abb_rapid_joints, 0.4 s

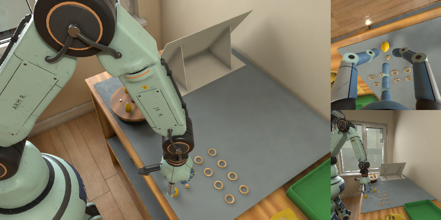R joints 25 32 126 6 19 -73, 351 -164 85, 0 1 -100, 73 68 0, 34, tips 0 -25 146, 22 12 146, -22 13 146. Torso joints 321. Base. Camera 144 -459 844, 33 56 -76, 85 -52 -1
MoveAbsJ [24.8,31.8,126.1,6.0,19.0,-73.5], vmax, fine, tool0;
g_MoveTo 34.1;
Set_thumb [0.0,-25.2,146.4];
Set_index [21.6,12.2,146.2];
Set_middle [-21.9,12.5,146.3];
Set_torso [321.1];
Set_base [0.0,0.0,0.0];

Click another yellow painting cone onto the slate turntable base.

MoveAbsJ [24.6,32.8,126.0,5.3,17.8,-72.7], vmax, fine, tool0;
g_MoveTo 34.4;
Set_thumb [0.0,-25.0,146.4];
Set_index [21.6,12.3,146.1];
Set_middle [-21.3,12.0,146.1];
